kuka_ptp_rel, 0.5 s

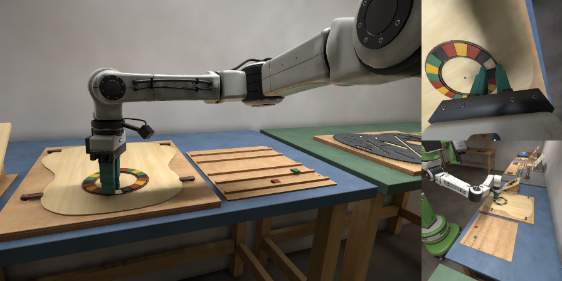R joints 16 76 -94 107 79 -88 25, 766 274 23, -6 3 -100, -91 40 7, 22. Torso joints 425. Base. Camera 167 315 295, 87 -42 -27, -43 -90 4

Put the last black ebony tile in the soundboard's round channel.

PTP_REL {A1 -0.33, A2 0.37, A3 -1.30, A4 1.75, A5 -2.72, A6 -0.41, A7 2.11}
GRIP(12.6)
